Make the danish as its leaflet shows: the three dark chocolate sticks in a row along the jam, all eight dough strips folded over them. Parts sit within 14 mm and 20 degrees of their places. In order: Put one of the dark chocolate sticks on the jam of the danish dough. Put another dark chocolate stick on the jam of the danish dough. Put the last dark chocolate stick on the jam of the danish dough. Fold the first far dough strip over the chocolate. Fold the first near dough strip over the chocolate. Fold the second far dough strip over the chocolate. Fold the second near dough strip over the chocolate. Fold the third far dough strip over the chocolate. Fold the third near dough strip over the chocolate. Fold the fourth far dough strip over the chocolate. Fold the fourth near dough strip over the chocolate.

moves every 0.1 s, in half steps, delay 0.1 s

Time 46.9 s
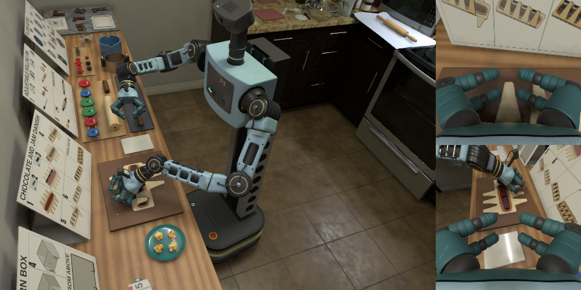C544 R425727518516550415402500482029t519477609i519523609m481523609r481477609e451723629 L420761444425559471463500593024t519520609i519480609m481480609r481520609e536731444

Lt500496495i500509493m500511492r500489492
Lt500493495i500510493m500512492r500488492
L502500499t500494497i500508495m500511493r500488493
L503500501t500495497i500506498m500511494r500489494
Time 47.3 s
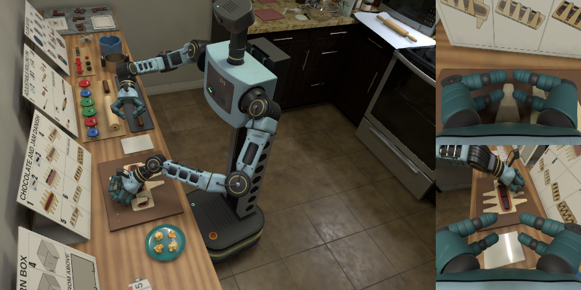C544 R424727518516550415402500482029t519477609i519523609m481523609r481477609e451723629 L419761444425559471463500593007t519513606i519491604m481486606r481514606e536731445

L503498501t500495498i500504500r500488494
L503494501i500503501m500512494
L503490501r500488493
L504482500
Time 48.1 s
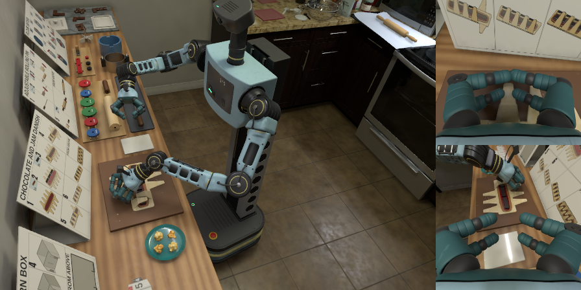C544 R424727518516550415402500482029t519477609i519523609m481523609r481477609e451723629 L420757445425559471464500593000t519509605i519496603m481487608r481514608e536730444

L528464510494500515500m500511493
L534468513493500520500t500499500i500500501r500489493
L540472515491500525500
L546476518488500529500
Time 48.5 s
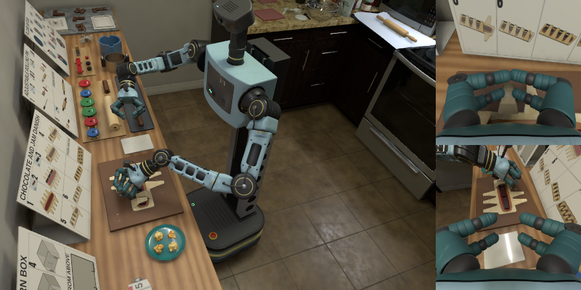C544 R424727518516550415402500482029t519477609i519523609m481523609r481477609e451723629 L424751446420551469464500593000t519509605i519496603m481487609r481513609e541730442

L550484521488500529500
L551492523489500526500t500499499m500510493r500490493
L550500521493500520500i500499500e561530528
L544508517494500515500t500500499i500499500m500509493e554530532
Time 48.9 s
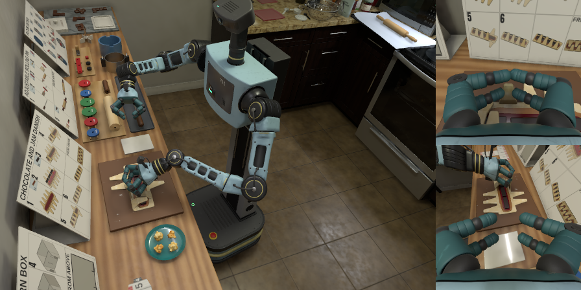C544 R425727518516550415402500482029t519477609i519523609m481523609r481477609e451723629 L431747449413536466464500593000t519509606i519496603m481487609r481514609e550733443

L535512515496500509500i500499501r500491494e545528533
L524512510
Lt500499500i500500501m500510493r500490493
Lm500509494r500491494
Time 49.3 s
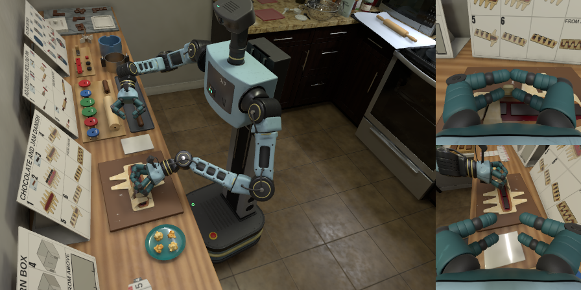C544 R425727518516550415402500482029t519477609i519523609m481523609r481477609e451723628 L437748451411530465464500593000t519509605i519495604m481487609r481513609e558737447

Lt500502501i500497502m500506496r500494496
Lt500503502i500495503m500504498r500496498
hold
L501504502t500502501i500496502m500503498r500498498
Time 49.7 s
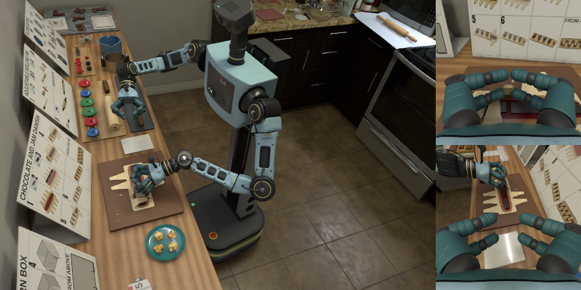C544 R425727518516550415402500482029t519477609i519523609m481523609r481477609e451723628 L437749451411530465464500593003t519511607i519492606m481487609r481513609e559737448

L505508502t500505501i500494502m500499499r500502499
L521504509503500494500t500508501i500490502m500494500r500507500
L543496520508500482500t500509501i500489502m500492501r500508501
L569492540512500468500t500506501r500507501
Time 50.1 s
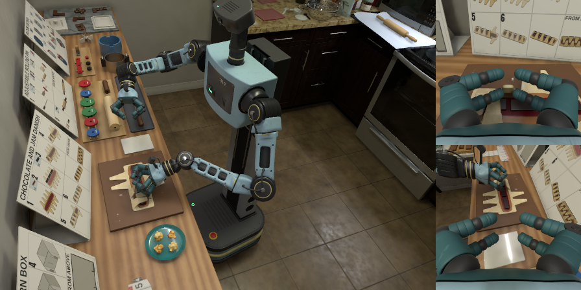C544 R424727518516550415402500482029t519477609i519523609m481523609r481477609e451723628 L438749452412532466464500593016t519517608i519485608m481484608r481516608e560737448

L589500563519500456500e514480479
L592520573519500451500
L580544568517500456500
L559560550511500467500
